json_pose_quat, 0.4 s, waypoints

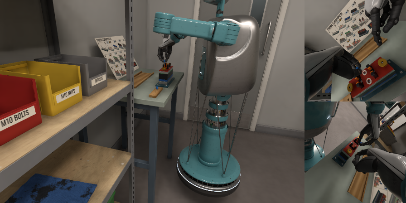R 379 -186 1013, -1 -12 -99, 16 98 -12, 0, tips 32 78 95, 29 110 121, 6 40 64. L 379 -16 1000, 1 0 -100, -99 16 -1, 3, tips 16 -36 124, 24 -54 125, 6 -55 126. Base. Camera 297 1230 1210, 11 -92 -37, -99 -13 3
{"right": {"position": [0.379, -0.186, 1.013], "rotation": [0.000, -0.081, -0.995, 0.058], "gripper": 0.000, "thumb": [0.032, 0.078, 0.095], "index": [0.029, 0.110, 0.121], "middle": [0.006, 0.040, 0.064]}, "left": {"position": [0.379, -0.016, 1.000], "rotation": [0.002, -0.650, 0.760, -0.003], "gripper": 0.003, "thumb": [0.016, -0.036, 0.124], "index": [0.024, -0.054, 0.125], "middle": [0.006, -0.055, 0.126]}, "base": [0.000, 0.000, 0.000]}

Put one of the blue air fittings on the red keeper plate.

{"right": {"position": [0.379, -0.185, 1.013], "middle": [0.006, 0.039, 0.065]}, "left": {"position": [0.379, -0.015, 0.980], "gripper": 0.000, "thumb": [0.015, -0.042, 0.122], "index": [0.024, -0.052, 0.125], "middle": [0.006, -0.049, 0.124]}}
